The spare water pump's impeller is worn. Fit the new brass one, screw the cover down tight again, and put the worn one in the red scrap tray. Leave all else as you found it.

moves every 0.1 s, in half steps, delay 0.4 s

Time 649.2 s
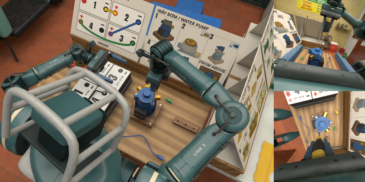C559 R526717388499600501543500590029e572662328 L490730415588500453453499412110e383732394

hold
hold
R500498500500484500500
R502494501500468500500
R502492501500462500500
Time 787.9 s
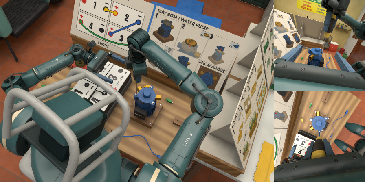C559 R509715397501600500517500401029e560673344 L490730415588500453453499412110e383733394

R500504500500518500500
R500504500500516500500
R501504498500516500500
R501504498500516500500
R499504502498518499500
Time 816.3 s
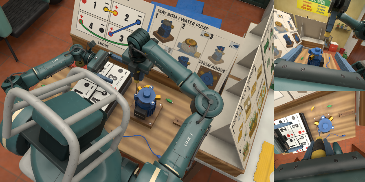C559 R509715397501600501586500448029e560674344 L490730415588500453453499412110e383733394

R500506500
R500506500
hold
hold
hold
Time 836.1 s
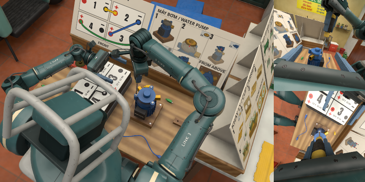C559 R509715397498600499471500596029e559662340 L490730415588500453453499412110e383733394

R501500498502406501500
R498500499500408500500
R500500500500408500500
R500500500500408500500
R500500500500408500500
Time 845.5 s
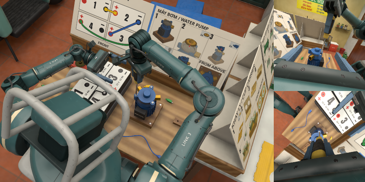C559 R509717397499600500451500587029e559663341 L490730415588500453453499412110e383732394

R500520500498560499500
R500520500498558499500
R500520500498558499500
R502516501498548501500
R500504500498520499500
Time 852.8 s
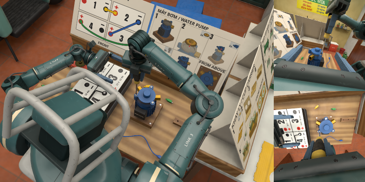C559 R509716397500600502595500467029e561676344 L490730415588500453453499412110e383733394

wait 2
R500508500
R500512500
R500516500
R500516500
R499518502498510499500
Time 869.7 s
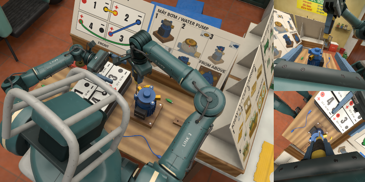C559 R509717397499600500457500590029e559663341 L490730415588500453453499412110e383733394

R502520501498558499500
R502520501498560499500
R502516501498548499500
R502504501498522499500
R500498500498500499500
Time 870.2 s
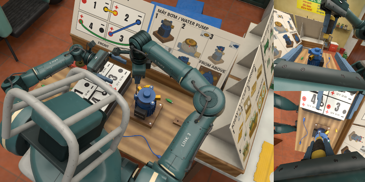C559 R509717397498600500505500600029e559661340 L490730415588500453453499412110e383733394

R499498496501492498500
R499496498501492498500
hold
R500496500
R500496500
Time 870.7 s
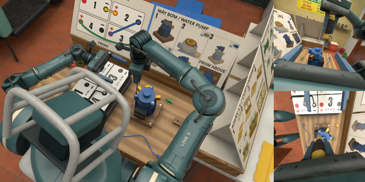C559 R509717397498600501527500596029e558659339 L490730415588500453453499412110e383733394

R500494500
hold
hold
hold
hold
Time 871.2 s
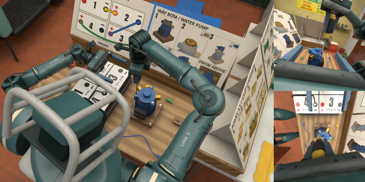C559 R509716397499600500526500597029e558659339 L490730415588500453453499412110e383733394

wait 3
R500500500500482500500
R500498500500448500500
R500500500500420500500
R500500500500410500500
R501500498500408500500
R500500500500406500500
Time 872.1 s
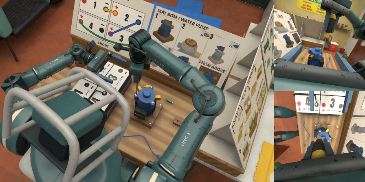C559 R509716397499600500516500599029e558659339 L490730415588500453453499412110e383733394

R500500500500408500500
R500500500500408500500
R500500500500408500500
R500500500500408500500
R500500500500408500500
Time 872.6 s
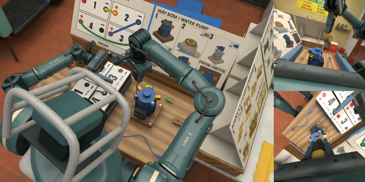C559 R509715397499600499438500578029e559664341 L490730415588500453453499412110e383733394

R500500500500408500500
R500500500500408500500
R500500500500408500500
R501500498500406500500
R500500500500408500500
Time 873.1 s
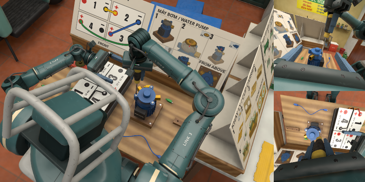C559 R509716397500600498400500504029e560669343 L490730415588500453453499412110e383733394

R500500500500406500500
R500500500500408500500
R500498500500408500500
R500500500500408500500
R500500500500406500500e499504502
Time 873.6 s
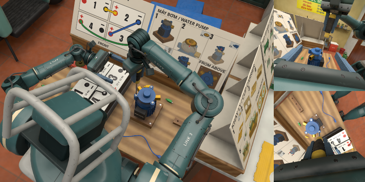C559 R509716397502600499431500428029e560672344 L490730415588500453453499412110e383733394

R499500502498408499500
R500498500500408500500
R500500500500408500500
R500500500500408500500
R500500500500408500500e501492498
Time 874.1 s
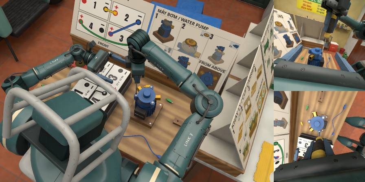C559 R509716397502600501509500400029e560675345 L490730415588500453453499412110e383733394

R500500500500408500500e502484494
R500498500500408500500
R500500500500424500500
R500500500500460500500
hold
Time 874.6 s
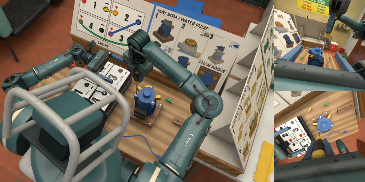C559 R509716397501600502586500448029e561675344 L490730415588500453453499412110e383733394

hold
hold
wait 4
R499500502
hold
hold
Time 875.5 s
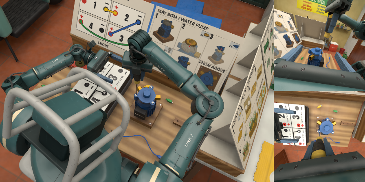C559 R509716397500600502598500481029e561676344 L490730415588500453453499412110e383733394

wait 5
R502502501
R502504501
R500506500
R500506500
R500506500
R500506500
R500506500
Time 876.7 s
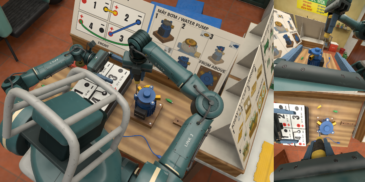C559 R509716397500600502598500481029e561677344 L490730415588500453453499412110e383733394

hold
hold
hold
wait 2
R500512500
R500516500
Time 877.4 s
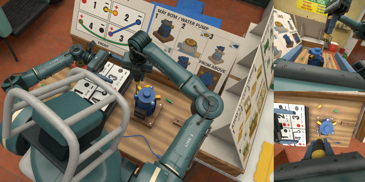C559 R509717397500600502598501480029e561677344 L490730415588500453453499412110e383733394

R500516500
R499518502498510499500
R499518502498532499500
R499518502498550499500
R502520499499558502500
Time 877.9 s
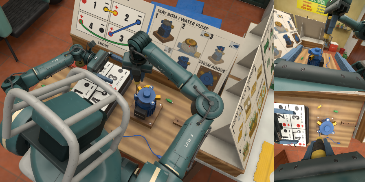C559 R509717397500600502598500480029e561677344 L490730415588500453453499412110e383733394

R502520499499560502500
R501520502498560501500
R500518500498560499500
R500518500498560499500
R499518502498562499500
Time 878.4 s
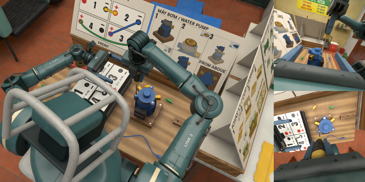C559 R509717397501600502587500452029e561676344 L490730415588500453453499412110e383733394

R502520501498562501500
R502518499499562502500
R502520499499562502500
R499520502498556499500
R500520500498542499500
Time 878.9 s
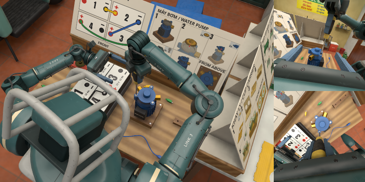C559 R509717397502600501545500411029e560674344 L490730415588500453453499412110e383733394

R499518502498530499500
R504518501498524501500
R504520501498524501500
R499500502500496500500
R499500502
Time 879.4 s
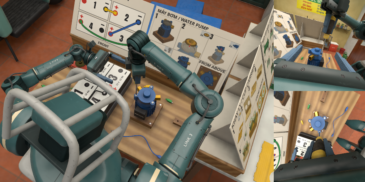C559 R509717397502600501506501400029e560673344 L490730415588500453453499412110e383733394

hold
hold
hold
R500502500
R500508500
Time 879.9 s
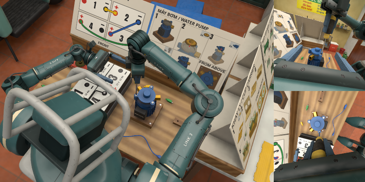C559 R509717397502600500501500400029e560673344 L490730415588500453453499412110e383733394

R500512500
R501516502
R501520502
hold
hold
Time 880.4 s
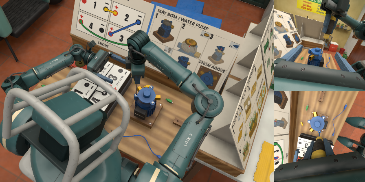C559 R509717397502600501501501400029e560673344 L490730415588500453453499412110e383733394

R501522502
R501522502500502500500
R501522502500504500500
R501520502500508500500
R501520502500508500500
R501522502500508500500
R501522502500510500500
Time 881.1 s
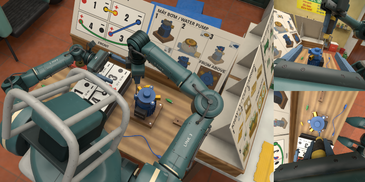C559 R509717397502600501501501400029e560673344 L490730415588500453453499412110e383733394

R501520502500510500500
R501520502500512500500
R501522502500512500500
R501522502500512500500
R501500502500500500500
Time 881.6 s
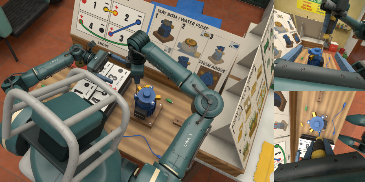C559 R509717397502600501495501400029e560673344 L490730415588500453453499412110e383733394

hold
hold
hold
hold
R501498502500496500500
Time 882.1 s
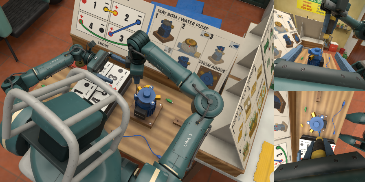C559 R509717397502600501492501400029e560673344 L490730415588500453453499412110e383733394

R501494502500494500500
R500490500
R499488498502498499500
R499492498
hold
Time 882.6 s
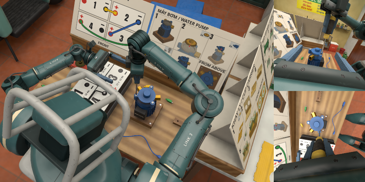C559 R509717397501600500493500400029e560673344 L490730415588500453453499412110e383733394

hold
R499494502498486499500
R500490500498472499500
R505490497500466500500
R510492494500464500500
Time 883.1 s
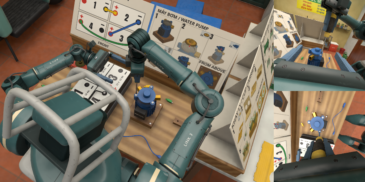C559 R509715397502600501495501400029e560672344 L490730415588500453453499412110e383733394

R519492493498464501500
R523494490498466501500
R524496486500466500500
R529498485500466500500
R531498485498466499500e525494478
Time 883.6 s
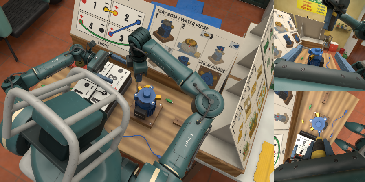C559 R510713397502600501522500402029e561672343 L490730415588500453453499412110e383733394

R533498484498466499500e524484471
R534500482500466500500
R531502483500464500500
R526504486498464499500
R522506489498466499500
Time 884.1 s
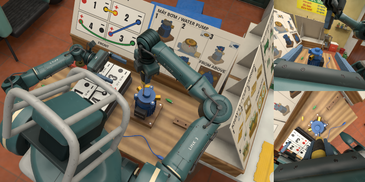C559 R517712393501600500548500413029e566673339 L490730415588500453453499412110e383733394

R517508490500466500500
R516508494499466502500
R509510496499466502500
R502512499500468500500
R501510498500480500500
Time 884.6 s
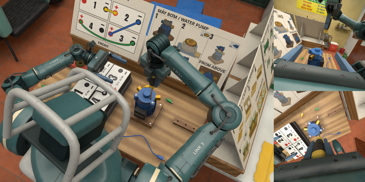C559 R525713389501600500574499433029e572674334 L490730415588500453453499412110e383733394

R500502500500492500500
hold
hold
R498500499
hold
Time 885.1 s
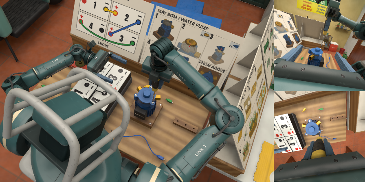C559 R527715388500600500590500456029e574677333 L490730415588500453453499412110e383733394

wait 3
R500502500
R500504500
R500506500
hold
R500504500
R500504500
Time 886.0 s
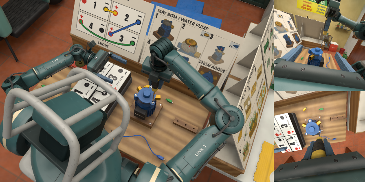C559 R527716388500600500590500457029e574677333 L490730415588500453453499412110e383733394

R500506500
hold
R500506500
hold
R500500500
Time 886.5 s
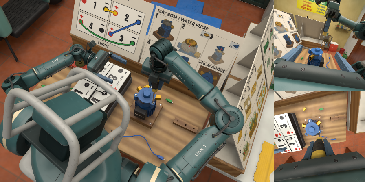C559 R527717388501600500590500456029e575677333 L490730415588500453453499412110e383733394

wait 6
R500506500
R500512500
R500516500
R500518500
R500520500
R500522500
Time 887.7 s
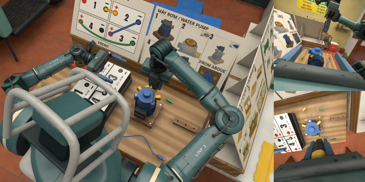C559 R527717388501600500590500456029e575677333 L490730415588500453453499412110e383733394

hold
hold
R501520502498504501500
R501520502498508501500
R501522502498508501500
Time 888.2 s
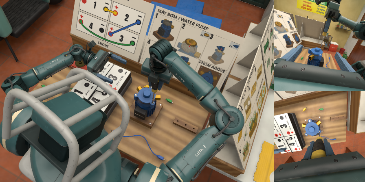C559 R526717388501600501590500456029e575678333 L490730415588500453453499412110e383733394

R500522500500508500500
R500522500500508500500
R502520501499510502500
R501520502498510501500
R501522502498510501500
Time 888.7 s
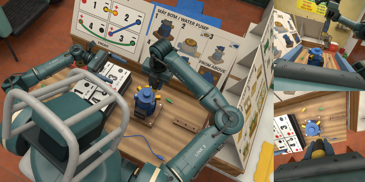C559 R527717388501600500588499453029e574678333 L490730415588500453453499412110e383733394

R498522499500510500500
R502522501499512502500
R502500501500500500500
hold
hold
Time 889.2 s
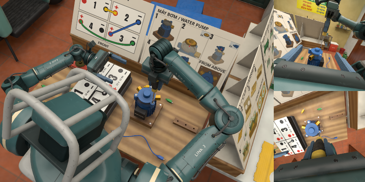C559 R526717388501600500585499447029e574677333 L490730415588500453453499412110e383733394

R500500500
hold
hold
R500506500
R502512501500500500500
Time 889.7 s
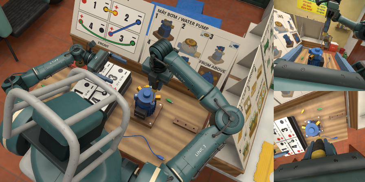C559 R527717388501600500585499447029e575677333 L490730415588500453453499412110e383733394

R502516501
R501520502
hold
R501522502
hold
hold
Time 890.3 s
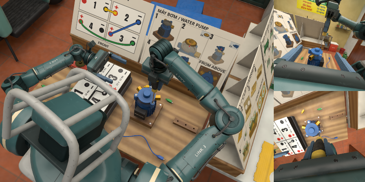C559 R527717388501600501585500447029e575677333 L490730415588500453453499412110e383733394

hold
R502522501500502500500
hold
R502520501500504500500
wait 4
R501522504498504499500
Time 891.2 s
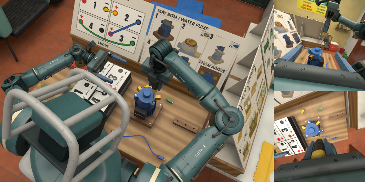C559 R527717388501600501584500446029e575677333 L490730415588500453453499412110e383733394

R501522504498506499500
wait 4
R501524502500508500500
R501526502
hold
hold
hold
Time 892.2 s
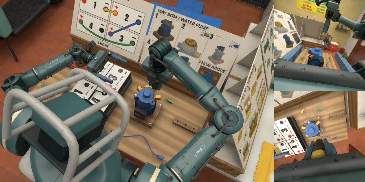C559 R526717388501600500584499446029e574677333 L490730415588500453453499412110e383733394

hold
R504522501499502502500
R504518501499496502500
R502512501
R502504501500498500500
R500496500
R500490500
R500488500
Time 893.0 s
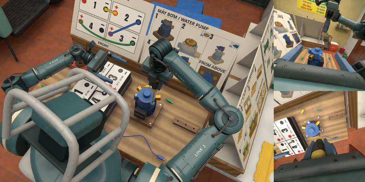C559 R527717388501600500585499447029e574677333 L490730415588500453453499412110e383733394

hold
hold
hold
R500494500 L505500491500500500493
R501486496e499482496 L509496482500500500486
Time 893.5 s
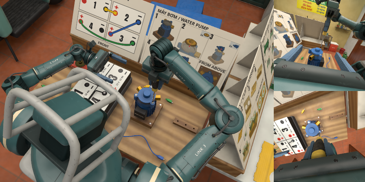C559 R527715388501600500585499447029e574677333 L490730415588500453453499412110e383733394

R505486491500498500500 L515494469
R507492483 L521492460500500500490
R512498470499496502500 L527492453
R517498459499494502500 L532488449501500498492
R515500452500494500500 L535490445
